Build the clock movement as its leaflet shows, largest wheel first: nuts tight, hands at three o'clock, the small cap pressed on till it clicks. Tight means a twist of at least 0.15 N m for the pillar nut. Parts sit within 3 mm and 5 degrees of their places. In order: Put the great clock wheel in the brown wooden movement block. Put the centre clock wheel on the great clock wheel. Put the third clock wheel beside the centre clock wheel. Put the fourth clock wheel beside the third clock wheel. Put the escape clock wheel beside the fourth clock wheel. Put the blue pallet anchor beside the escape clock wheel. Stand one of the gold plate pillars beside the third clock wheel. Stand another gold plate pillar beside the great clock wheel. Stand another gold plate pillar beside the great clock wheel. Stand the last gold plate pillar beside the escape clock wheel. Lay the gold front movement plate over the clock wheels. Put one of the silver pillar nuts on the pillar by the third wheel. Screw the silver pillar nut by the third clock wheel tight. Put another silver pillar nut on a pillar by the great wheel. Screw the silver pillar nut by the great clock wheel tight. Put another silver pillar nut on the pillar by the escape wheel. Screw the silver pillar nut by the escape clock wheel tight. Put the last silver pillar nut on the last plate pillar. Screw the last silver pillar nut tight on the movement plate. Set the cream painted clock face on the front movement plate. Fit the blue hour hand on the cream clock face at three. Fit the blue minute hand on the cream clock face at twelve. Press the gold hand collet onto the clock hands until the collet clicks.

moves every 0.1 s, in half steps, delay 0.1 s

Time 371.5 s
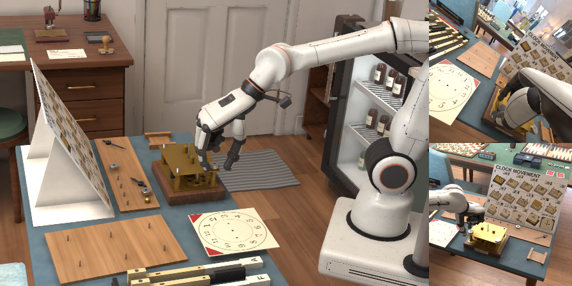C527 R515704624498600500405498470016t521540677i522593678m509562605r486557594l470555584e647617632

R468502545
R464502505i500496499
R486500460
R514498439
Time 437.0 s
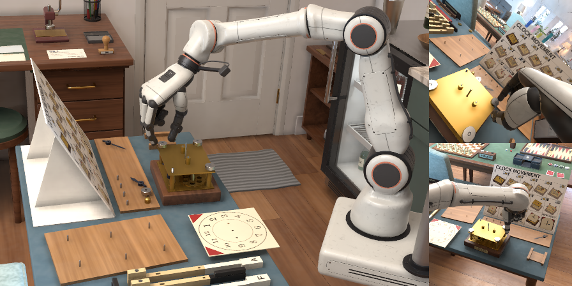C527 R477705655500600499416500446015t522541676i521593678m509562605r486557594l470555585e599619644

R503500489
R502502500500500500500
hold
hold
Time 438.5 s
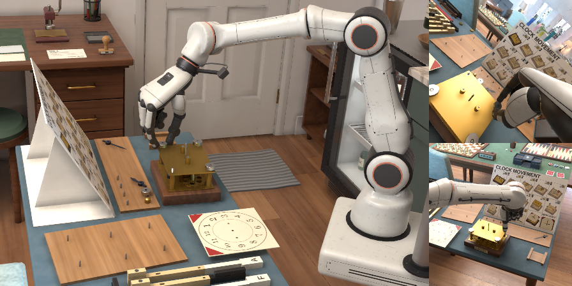C527 R477705652501600500415501447007t521546676i522587678m509561602r486557591l470556582e598619643

R504500501500550502500m500500495r500500496l501501496
R504500501502552501500r500500496
R504500501502538500500m500500496r500501496l500501497
Rm500500496r499501496l500501497
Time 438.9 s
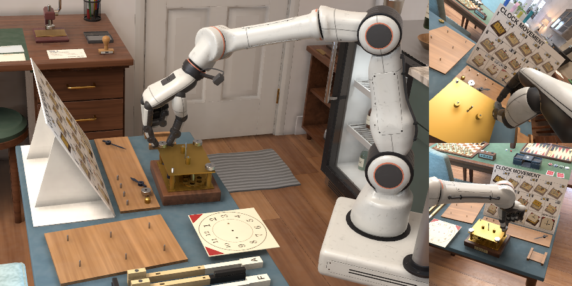C527 R478705652501600500402501479006t520547676i523587678m509561597r486557586l470557577e605617639

hold
Rm500500496r499501496l500501497
R502500501500502500500t504515495i502482494m500501497
R502500501500516500500t504519494i503478493m500501497r500502498l500501498
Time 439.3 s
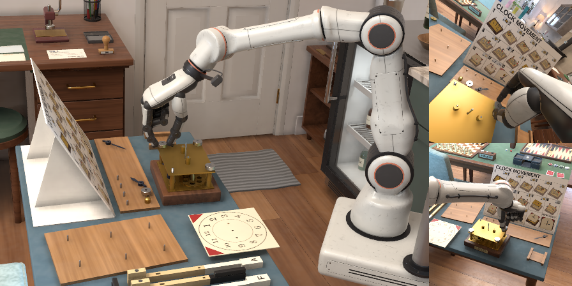C527 R478705652501600500402501482006t520547676i523587678m509562593r486558582l470558574e606617639

R504502501502534500500t504520494m500502498r500502499l500501499
R504502499502544500500r500502499
R504502499500538500500i503478492r499502499
hold
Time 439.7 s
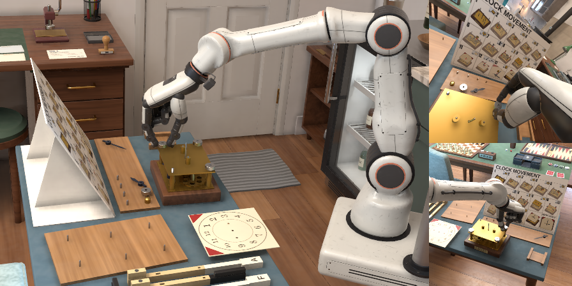C527 R478705652501600499400501506007t520547676i523587678m510564589r486560580l469560572e609616637

R504502501502506500500
hold
Rt506520494
hold
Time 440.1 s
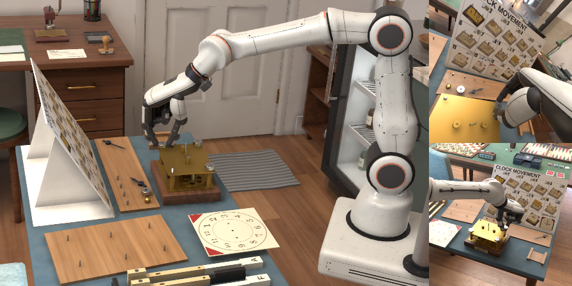C527 R478705652501600499401501512007t519547676i523586678m510564589r485561580l469560572e610616637

R504502501500508500500t507522493i503476492
R504504501500526500500
R504504499501542498500t506523492
R504504499501538498500i503476491
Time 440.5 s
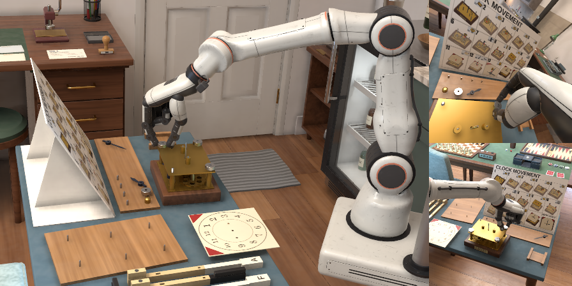C527 R478705652500600499403501524007t520547676i523587678m510564589r485561580l469560572e610616636

R502504501502520500500
hold
hold
R504504501500524498500
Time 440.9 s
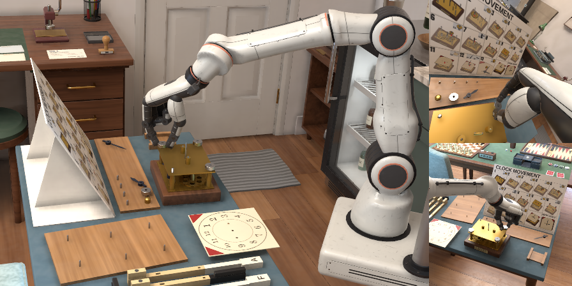C527 R477705652500600500407501537007t520547676i523586678m510564589r485561580l469560572e610616635

R504504499500548498500t508524492i503476491
R504504499502544500500i503475491
R504504501502522500500
hold
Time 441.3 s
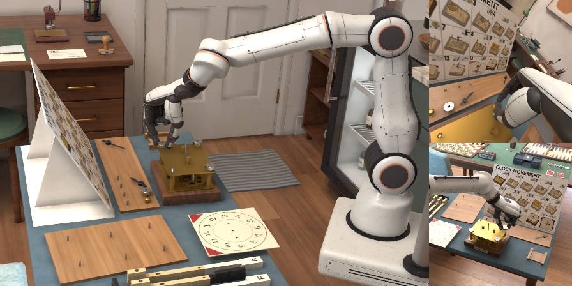C527 R477705652500600499419500559007t519547676i523586678m510564589r485561580l469560572e608616634

Rt509525492
hold
R504504501500516498500
R504504501500544498500
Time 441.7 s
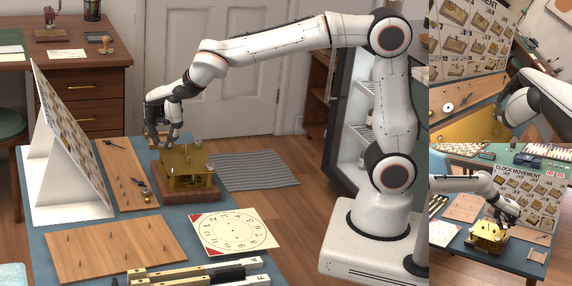C527 R477705652500600499420500560007t519546676i522586678m510564589r485561580l469560572e608616634

R504504501502550500500
R504504501502528500500t511525492
hold
hold
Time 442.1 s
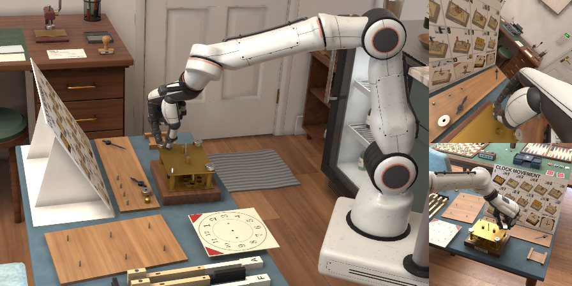C527 R478705652499600499438500578007t519547676i522586678m510564589r485561580l469560572e604617633

hold
Rt505513496i502488496
Rt499500500i500499500
Rt500499500i500501500
Rt501498500i500501500
Rt502498500i500501500
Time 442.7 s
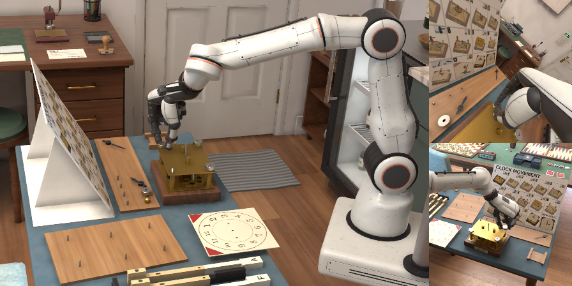C527 R478705652500600499438500578009t519545676i522588678m510564589r485561580l469560572e603617633

Rt502497500i500502499
Rt502494501i499505500m500498504r500497504l501497503
Rt503494501i499506500m500496506r501496505l500498504
Rt503493501i499503500m499499510r500499507l501497508
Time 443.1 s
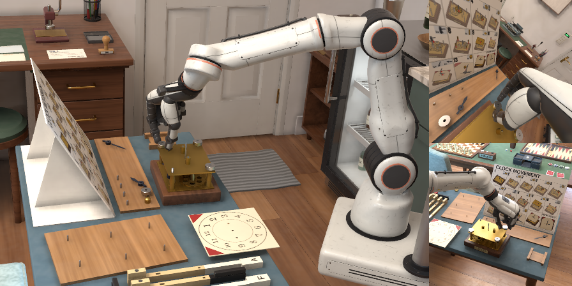C527 R478705652500600499438500578013t519543676i521592678m510562591r485559582l469558574e603617633

Rt503494501m499500506r500499505l501499505
Ri500499500m500500504
Rt502496501m500500503r500500503l501500502
Rm500500503r500500503l500500502
Rm500500503r500500503l500500502
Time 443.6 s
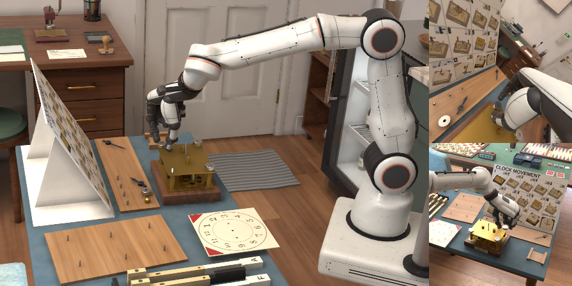C527 R478705652500600499438500578017t522539676i521595678m509561599r486557588l469556580e603617633

Rm500500503r500500503l500500503
R504502499t499500500i500498499m500501504r500500503l501499503
R504498499t500506499i501492498m499501502r500500501l501500501
R502496500500486498500t500513497i502486497m500501497r500500496l501501496
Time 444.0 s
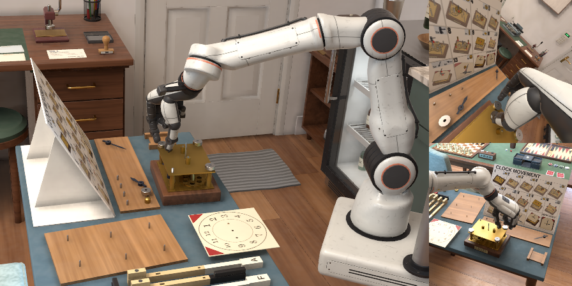C527 R478705652500600499438501578017t522539676i521593678m509561604r486557593l469556584e603617633

R500494500500458498500t501519495i503482495m500500495l501501496
R502494500500440500500t501514496m500500495r500500496l501501496
R504494499499438502500t500505499i501492498m500500496r500501496l501501497
R504494501499446502500t498501500i500496499m500500496r500501496l501501497
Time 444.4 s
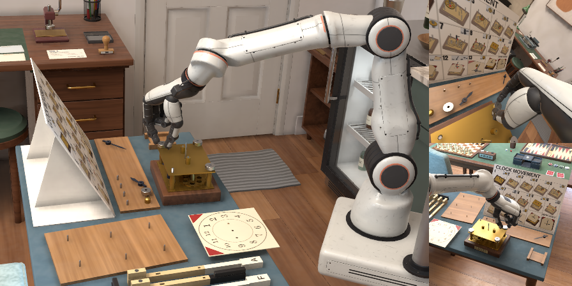C527 R477705652502600500416502555006t523547675i523587677m509561599r486558588l470557580e607616634

R502494501499450502500t498499501i500497500m500500496r500501496l500501497
R502496501498452500500t498497501i500499500m500500496r500501496l500501497
R504498501498454500500t500496501i500501500m500501497
R504498501496454501500t500496500i500502500m500501501r500501500l500499500
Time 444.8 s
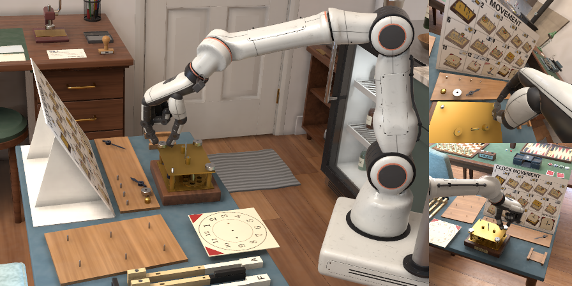C527 R477704652502600501402502520008t522545676i522588677m509562594r486559583l470558576e610616636

R502498501496454501500t500496501i499505501m500500507r500499506l500498505
R500498502496454501500i499504501m499500506
R502498501499452502500r500499504
R502498501499448502500i499500500m500500503r500500503l500500502
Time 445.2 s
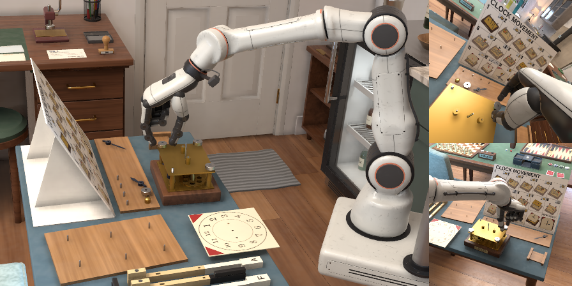C527 R478704652502600501401502486015t521541676i521594678m509562599r486558588l469556580e608616638

R500498500496446501500i500499500m500500503r500500503l500500502
R500498502496446499500m500500503l500500502
R500498502498462500500m500500503r500500503l501500502
Rm500500503l501500502
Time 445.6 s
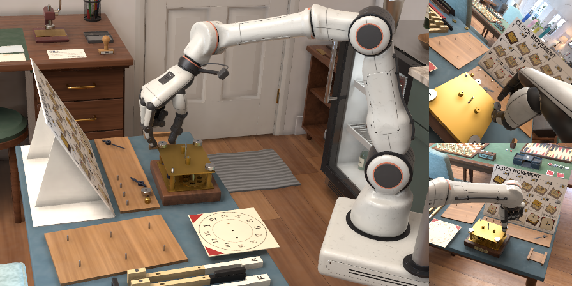C527 R478704652501600501414501449016t521541677i522594678m509562602r486558591l469556582e601618642

R502498500498498499500m500500503r500499502
Rl500499501
Rl500499501
hold
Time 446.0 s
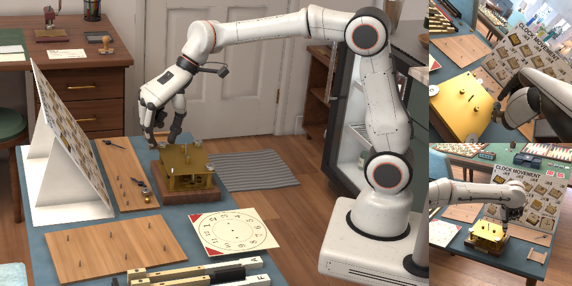C527 R478704652501600501415501447015t521541677i522593678m509561605r486557594l470556584e599619643

R490498509499500502500
R475498516497500505500
R492498492497500505500
R526500456
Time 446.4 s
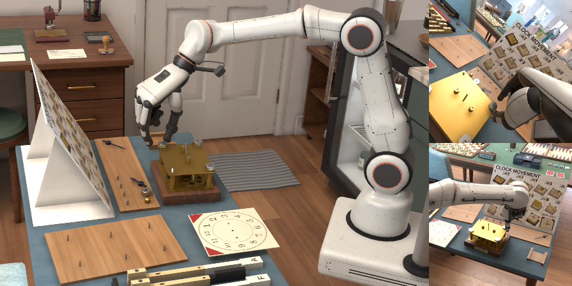C527 R474704654499600499415499447015t521541677i522593678m509561605r486557594l469555585e596620644

R546496462
R544498495
R512498538
R478500559
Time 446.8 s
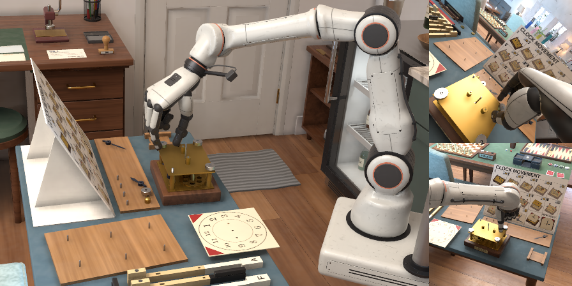C527 R482704650498600499415498447016t521540677i522593678m509561605r486557594l469555585e604617641

R460500539
R464504503i500497499
R490498461
R524498440
